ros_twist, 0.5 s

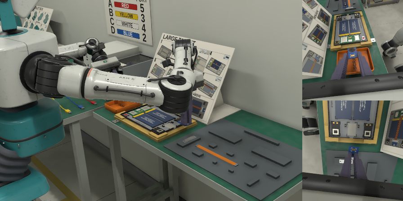R 491 -307 59, 0 0 -100, 97 -24 0, 8. L 535 83 61, -11 -75 -66, -99 14 0, 31. Base. Camera -445 -1085 654, 65 65 -39, 69 -72 -7

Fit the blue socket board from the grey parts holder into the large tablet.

right_twist: {linear: {x: 0.007, y: 0.129, z: -0.035}, angular: {x: 0.01, y: 0.00, z: 0.16}}
right_gripper: {position: 0.007}
left_twist: {linear: {x: 0.000, y: 0.000, z: 0.000}, angular: {x: 0.00, y: 0.00, z: 0.00}}
left_gripper: {position: 0.026}
cmd_vel: {linear: {x: 0.000, y: 0.000}, angular: {z: 0.000}}
